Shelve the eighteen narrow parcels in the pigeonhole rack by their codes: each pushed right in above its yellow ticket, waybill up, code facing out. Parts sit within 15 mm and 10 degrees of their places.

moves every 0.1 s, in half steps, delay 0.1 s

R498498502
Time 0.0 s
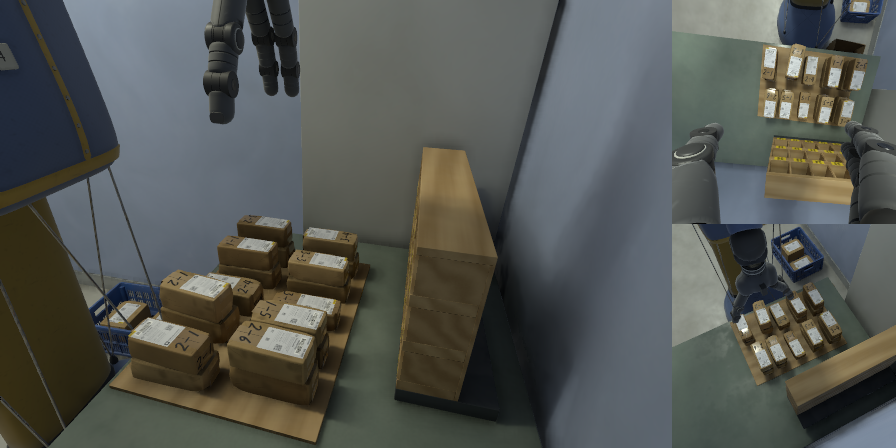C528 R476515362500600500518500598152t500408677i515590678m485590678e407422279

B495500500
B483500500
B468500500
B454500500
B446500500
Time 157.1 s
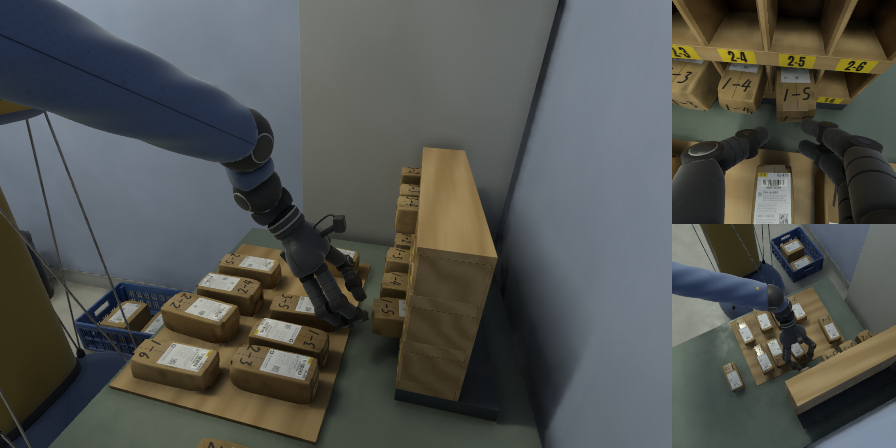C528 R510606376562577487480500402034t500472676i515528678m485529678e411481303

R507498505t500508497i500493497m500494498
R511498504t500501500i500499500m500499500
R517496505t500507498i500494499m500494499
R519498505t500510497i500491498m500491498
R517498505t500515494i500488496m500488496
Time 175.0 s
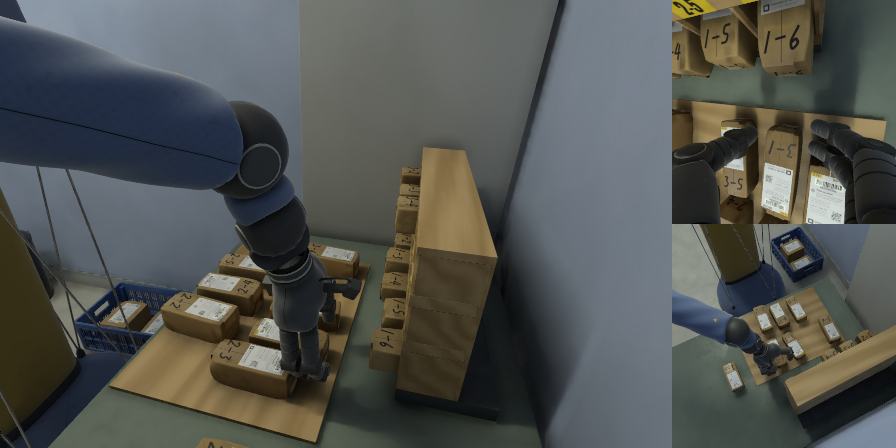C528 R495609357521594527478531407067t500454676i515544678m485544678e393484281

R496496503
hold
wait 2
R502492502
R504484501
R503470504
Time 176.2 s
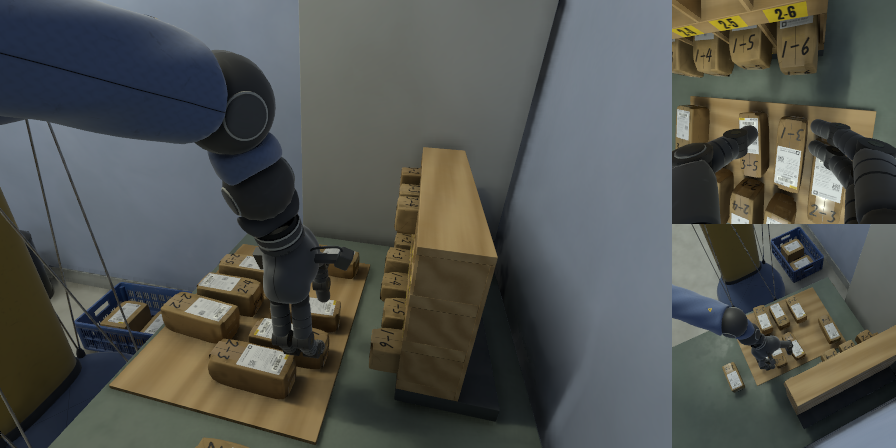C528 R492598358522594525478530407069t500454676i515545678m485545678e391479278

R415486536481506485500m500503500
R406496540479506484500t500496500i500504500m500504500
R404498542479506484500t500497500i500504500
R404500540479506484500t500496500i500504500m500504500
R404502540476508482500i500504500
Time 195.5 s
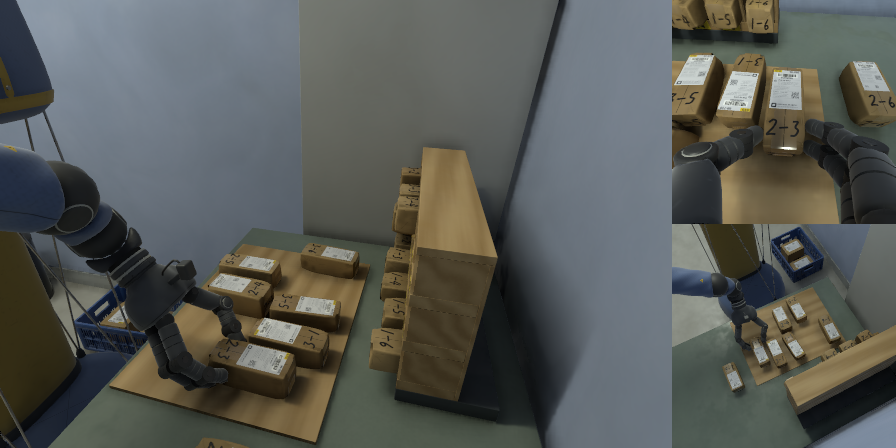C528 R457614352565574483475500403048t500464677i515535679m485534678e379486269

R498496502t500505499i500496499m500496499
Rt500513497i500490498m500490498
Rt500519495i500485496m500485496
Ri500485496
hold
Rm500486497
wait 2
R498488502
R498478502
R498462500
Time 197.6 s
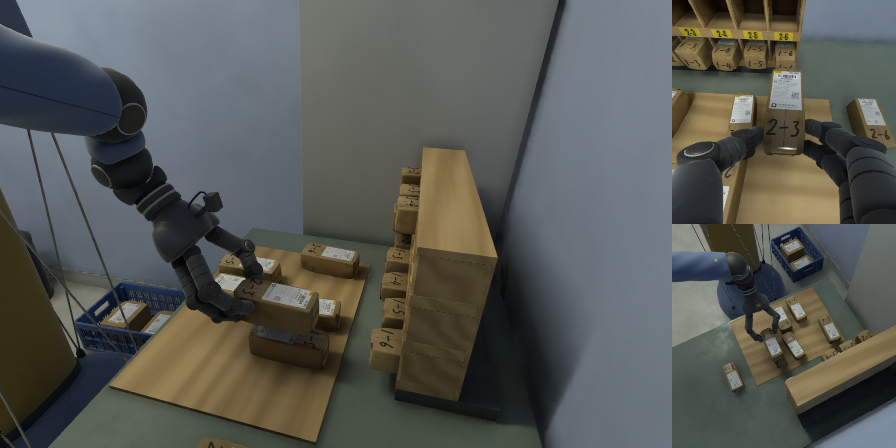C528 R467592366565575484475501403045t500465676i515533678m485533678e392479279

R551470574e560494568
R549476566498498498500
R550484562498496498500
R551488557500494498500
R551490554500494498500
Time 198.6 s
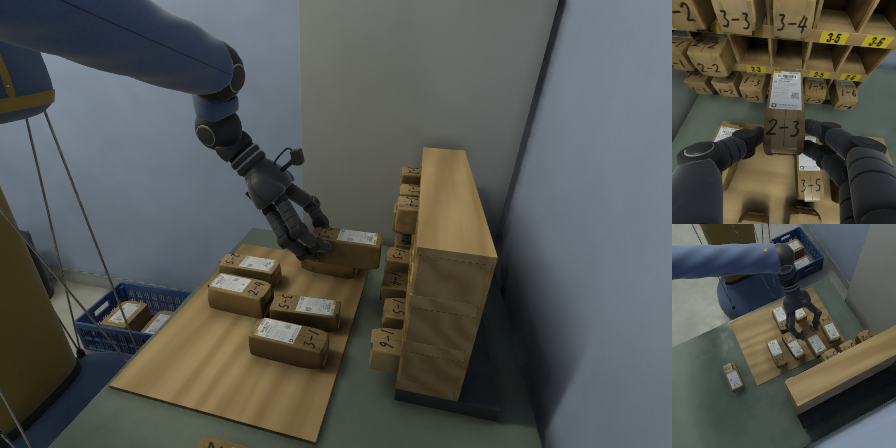C528 R495584397567573487481500402045t500465676i515533678m485533678e414478308

R544490549500494498500
R533490536500494498500
R521492525
R508496513
hold
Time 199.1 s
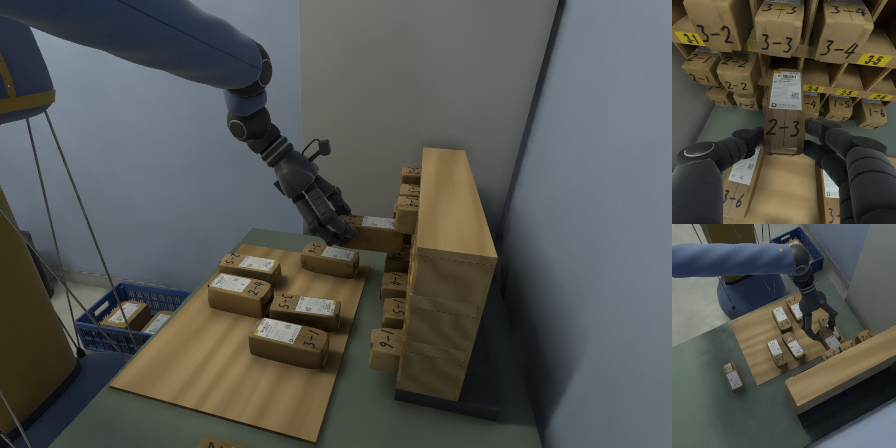C528 R505583407568573490485500401045t500465676i515533678m485533678e419478317

R498496502
hold
hold
R507496503500500498500
R516494501
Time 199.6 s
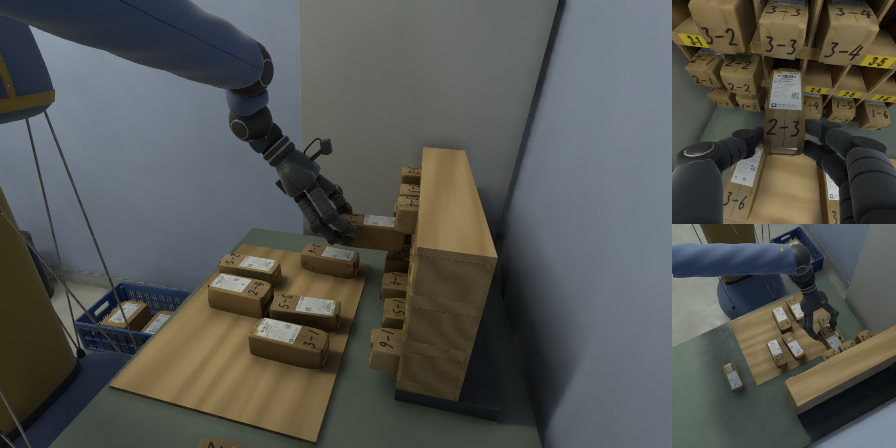C528 R506583408568573490485500401045t500465676i515533678m485533678e419478317

R530494498502498498500
R538494499
R544496496
R546496497
R548498493
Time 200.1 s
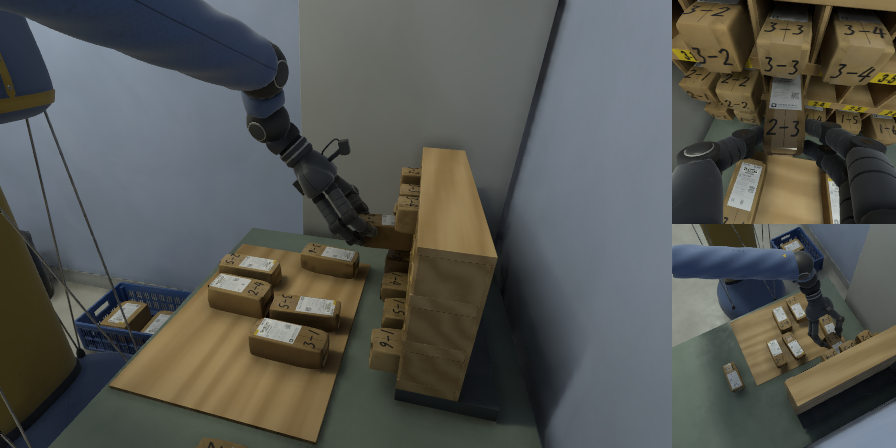C528 R516583407568572491486501401045t500465676i515533678m485533678e420477318

R544498496
R538498497
R530500498
R520500498
R513498502
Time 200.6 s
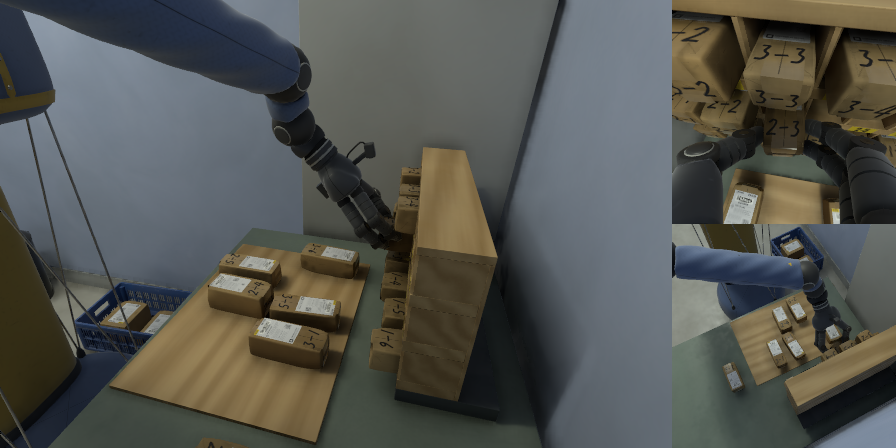C528 R526583405568572491486501401045t500465676i515533678m485533678e421477321

hold
R500498502
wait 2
Rt500513497i500489498m500490498
Rt500504499i500496499m500496499
Rt500499500i500501500m500501500
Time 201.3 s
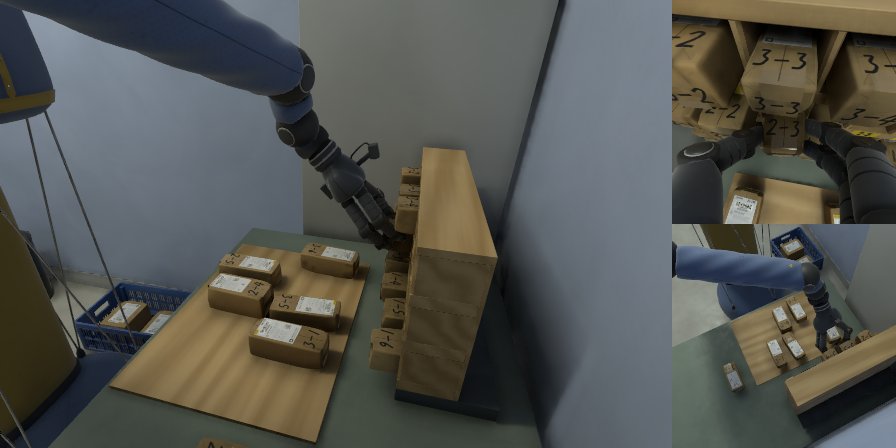C528 R528583405569572491486501401046t500465676i515533678m485533678e421477321

Rt500498500i500502500m500502500
Rt500498500i500503500m500503500
Ri500502500
R496498503m500501500
R487498505
R474496505
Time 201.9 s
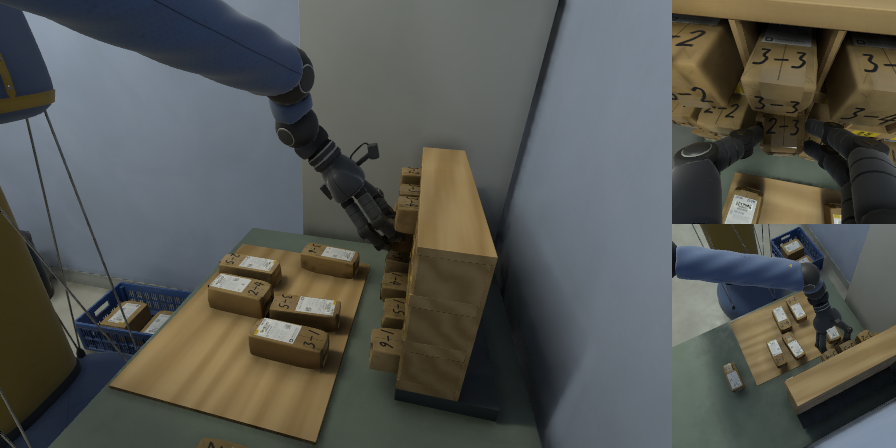C528 R527584405569572491486501401052t500462676i515536678m485536678e421477321

R459496508
R449496510i500501500
R453498511m500501500
R467498508t500503500i500497500m500497500
R484500511498502502500t500504500
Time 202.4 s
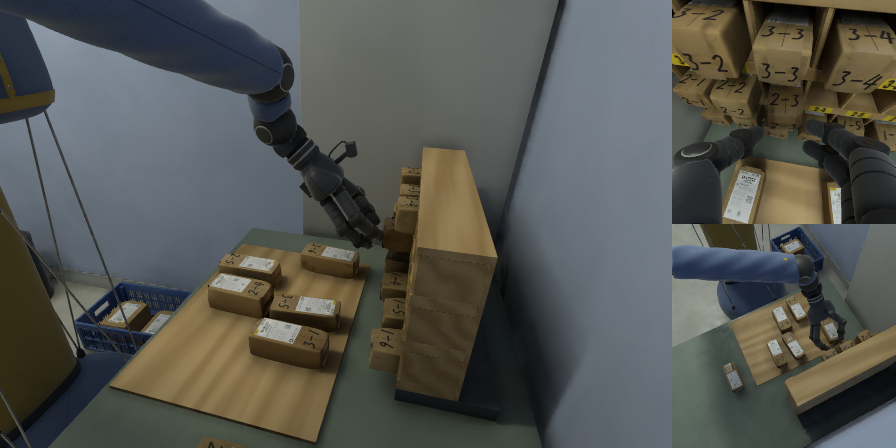C528 R517583407569572492487501401052t500462676i515537678m485537678e420477318

R497504515499506504500t500503500
R502506524499508506500t500509500i500490500m500490500
R505508528500510508500t500503500i500498500m500498500
R505506526500510508500t500508498i500493499m500494499
R503504518499508504500t500504500i500495500m500495500
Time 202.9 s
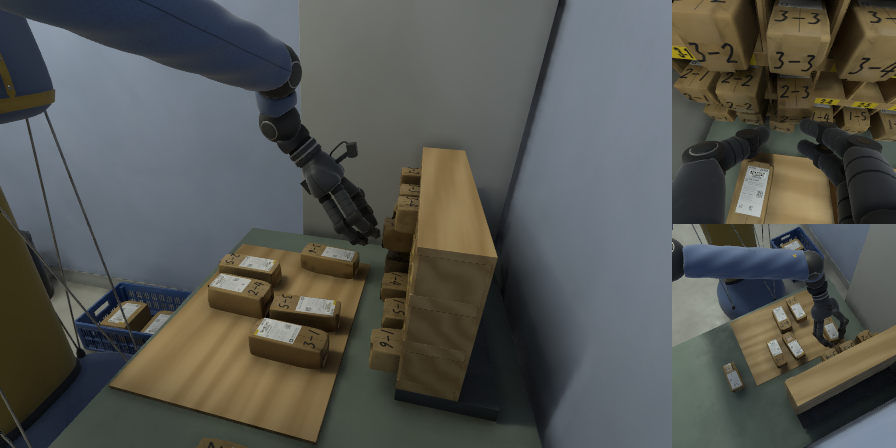C528 R517586411565575488481500402037t500470676i515530678m485530678e422480325

R504500509500504502500i500495500m500496500
R505498505t500502501i500496500m500496500
R509498504t500504500i500495500m500496500
R514498510t500504500
R517498513t500501500i500501500m500500501
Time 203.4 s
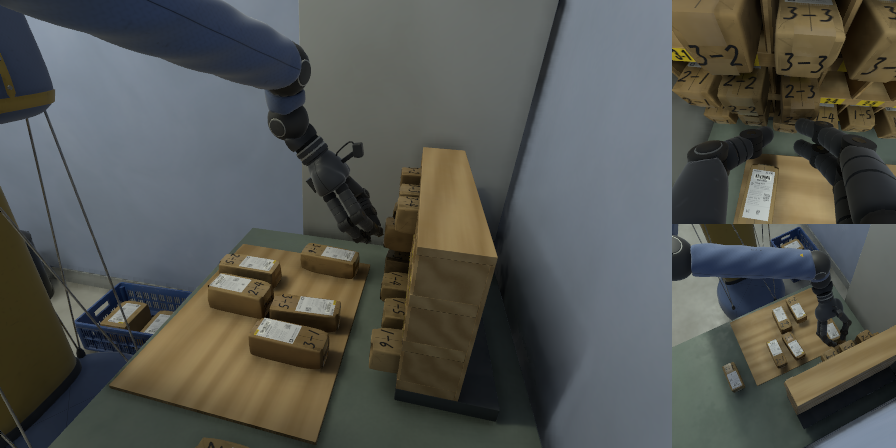C528 R519586413563576486478500402025t500476676i515523678m485523678e424481329

R515496514t500506498i500495499m500496499
R512496510t500513496i500490497m500490497
R508496509t500517494i500486496m500487496
Rm500489497
Rt500490504i500507503m500506503
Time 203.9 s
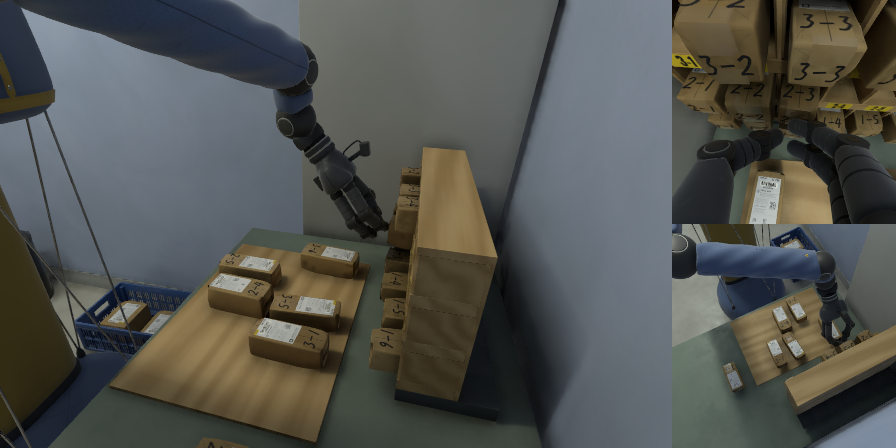C528 R522586415563576486478500402000t500490672i515512675m485513675e425481333

Ri500513505
Ri500515505m500509503
Ri500514505
Ri500512504
hold
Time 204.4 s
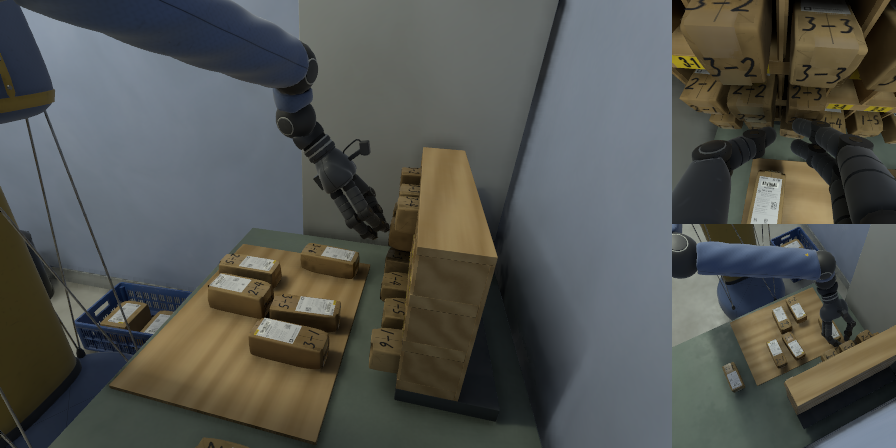C528 R522586416563576486478500402020t500478677i515521678m485520678e425481333

hold
R492498501
R480498502t500498500i500508502m500502500
R458496502i500504501
R439494499501500504500t500496500i500499499m500504500
R432494486502500510500i500496498
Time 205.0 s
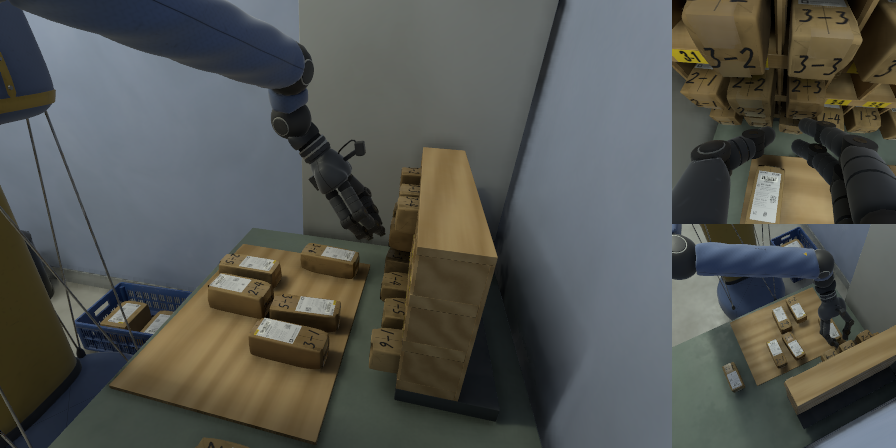C528 R518586416563576486478501402026t500477677i515529680m485522678e425481331

R439496469503502518500t500496500i500498498m500504500
R448498451505502528500t500497500m500503500
R454502439506502533500t500496500i500502500m500504500
R457504433507502535500t500496500i500503500m500504500
R455502431509502537500i500504500m500504500
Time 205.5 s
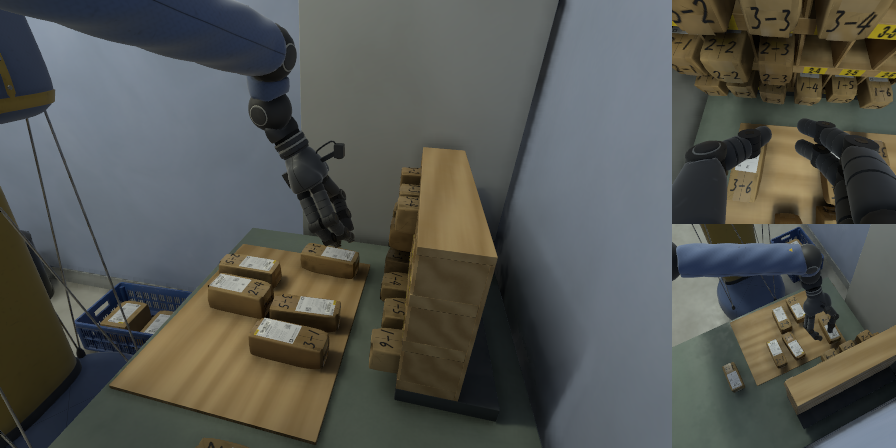C528 R503586406549586489477500403032t500472677i515527678m485527678e420480320

R454500429509502537500t500496500i500505500m500504500e477488451
R458502430507502537500m500503500e483472463
R467508433505502538500t500496500i500504500m500504500e494454481
R481514432505504538500t500497500i500503500m500504500e504460499
R491522432503504538500t500496500i500504500m500504500e511478514
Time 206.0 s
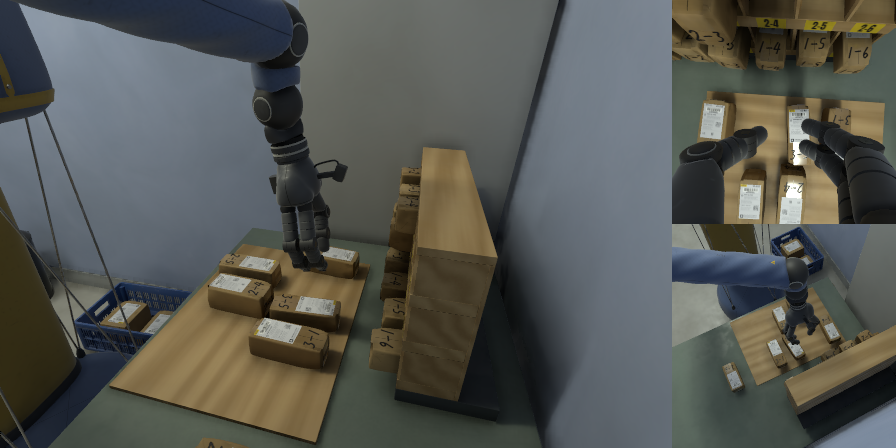C528 R492588388521598495476500403043t500466677i515532678m485532678e415473309

R502524433501504536500t500497500m500503500e521474535
R506530432499504537500t500496500i500504500m500504500e531470557
R509526431499504537500t500497500e536472573
R506530436500502535500t500496500i500504500m500504500e537494580
R507524442500502531500m500503500e536506585
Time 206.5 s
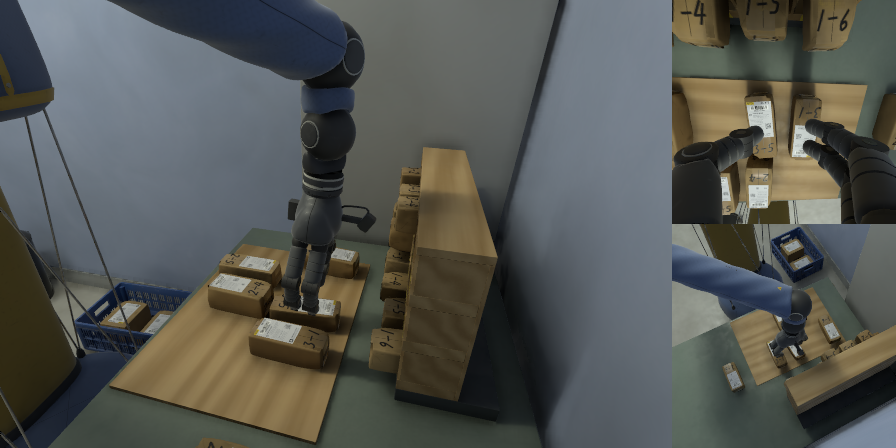C528 R491595372491600496474494404053t500462677i515537678m485537678e420466317

R506514454498502523500i500503500e531512578
R501514471497502517500e522526565
R500500488t500499500m500501500
hold
hold
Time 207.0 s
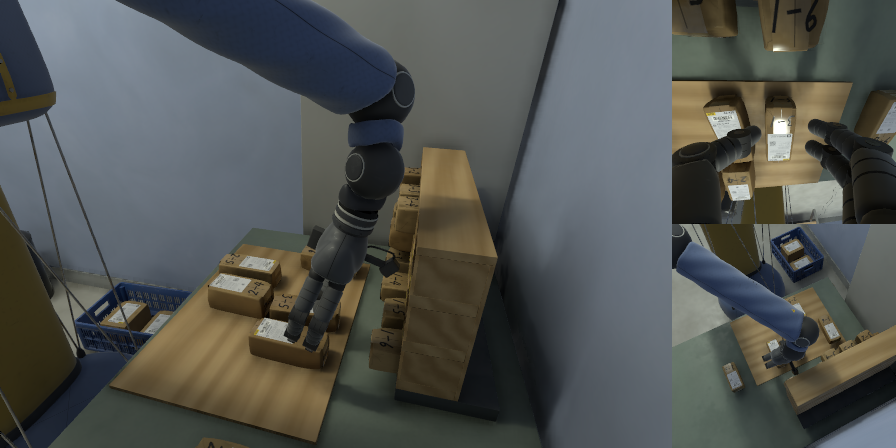C528 R492601359469595497474488404059t500458677i515541678m485540678e426467331

hold
hold
hold
R498510500
R498522500i500499500
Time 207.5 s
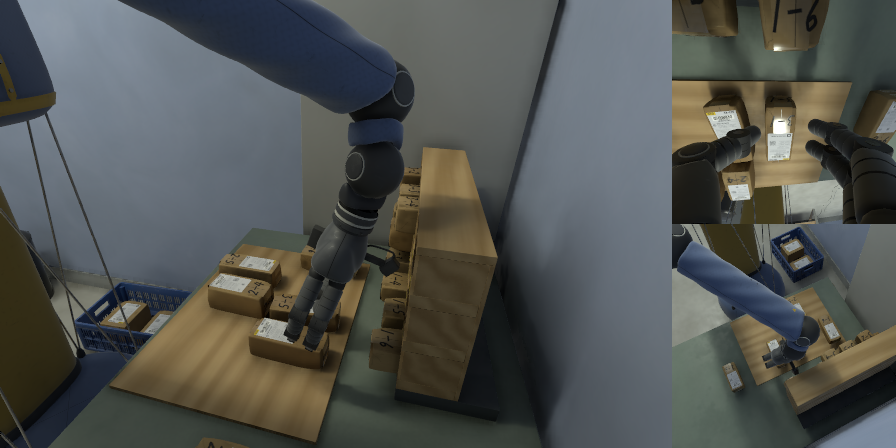C528 R492601360469595496474487404060t500458677i515541678m485540678e426467332

R500536502
R503542504
R500540502500500500500
R496532503
R496520503
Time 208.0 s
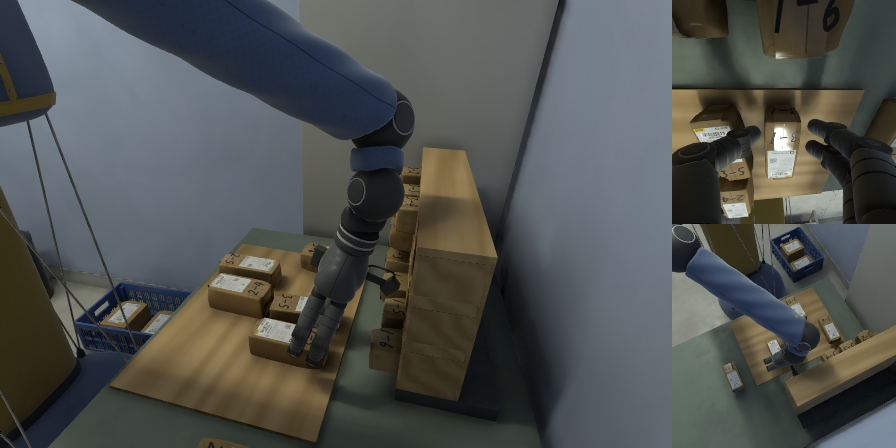C528 R493610359469595496474488404060t500458677i515540678m485541678e427474335

R496514503
R498506500
hold
hold
hold
